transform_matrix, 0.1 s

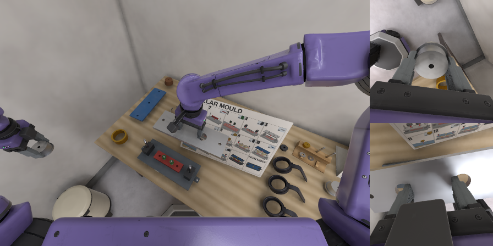R 413 -19 1051, 0 0 -100, -45 -89 0, 70. L 365 564 1004, 0 0 -100, 98 22 0, 55. Base. Head 0 55. Camera 123 1 1519, 57 0 -82, 0 -100 0
right matrix: 0.891 -0.453 -0.001 0.413 -0.453 -0.891 -0.004 -0.019 0.001 0.004 -1.000 1.051; gripper: 0.070
left matrix: -0.218 0.976 0.002 0.365 0.976 0.218 -0.002 0.564 -0.002 0.001 -1.000 1.004; gripper: 0.055
base: 0.000 0.000 0.000
head: 0.000 0.959

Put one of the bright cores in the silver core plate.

right matrix: 0.879 -0.476 -0.002 0.390 -0.476 -0.879 -0.004 0.039 0.001 0.005 -1.000 1.024; gripper: 0.060
left matrix: -0.220 0.975 0.005 0.364 0.975 0.220 -0.002 0.564 -0.003 0.004 -1.000 1.006; gripper: 0.045
base: 0.000 0.000 0.001
